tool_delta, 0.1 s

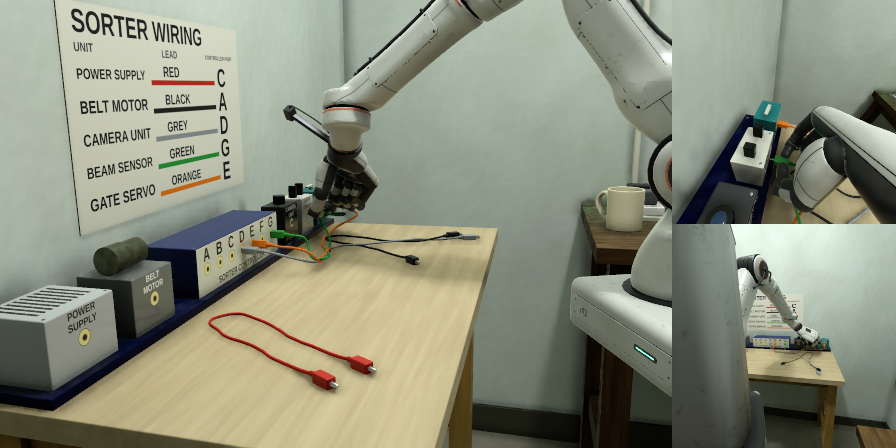R -39 261 1327, -38 91 18, 44 1 90, 0, tips 24 51 155, 26 79 157, 10 64 88, -15 61 79, -32 60 71. Base. Camera 303, -1 20 98, 100 3 0

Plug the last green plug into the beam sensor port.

R503500501t502510495i502489494m500500500r501501499l500500500 B500500500
